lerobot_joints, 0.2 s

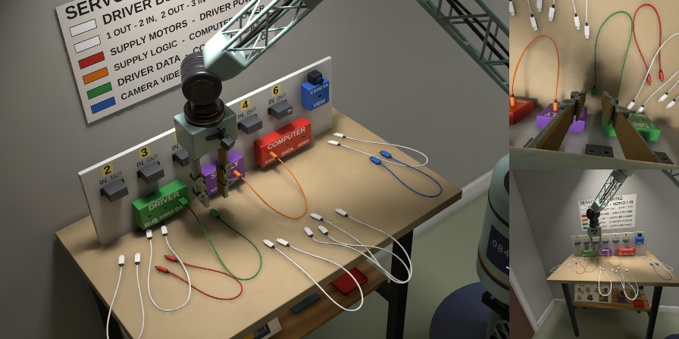R joints 32 36 94 -5 48 62, 714 -456 85, 0 -7 -100, 100 -1 0, 42. Torso joints 61. Base. Camera 1314 684 1198, -41 -65 -64, -81 59 -8
{"j1.pos": 32.2, "j2.pos": 36.1, "j3.pos": 93.6, "j4.pos": -4.8, "j5.pos": 48.4, "j6.pos": 61.7, "grip.pos": 24, "t1.pos": 60.7, "forward.pos": 0.0, "left.pos": 0.0, "turn_left.pos": 0.0}

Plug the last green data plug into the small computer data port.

{"j1.pos": 32.2, "j2.pos": 37.6, "j3.pos": 94.6, "j4.pos": -4.8, "j5.pos": 45.7, "j6.pos": 61.4, "grip.pos": 14, "t1.pos": 60.6, "forward.pos": 0.0, "left.pos": -0.2, "turn_left.pos": 0.0}
